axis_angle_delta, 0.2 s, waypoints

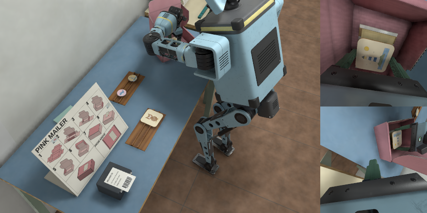R 401 -272 924, 21 58 -79, 27 74 62, 0. L 475 -40 852, 0 0 -100, -95 32 0, 94. Base. Camera -465 1170 2041, 42 -48 -77, -75 -66 0

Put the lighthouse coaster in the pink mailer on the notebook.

right position: 0.0 0.0 0.0; gripper: 0.0
left position: 0.0 0.0 -0.7; gripper: 8.9
base: 0.0 0.0 0.0
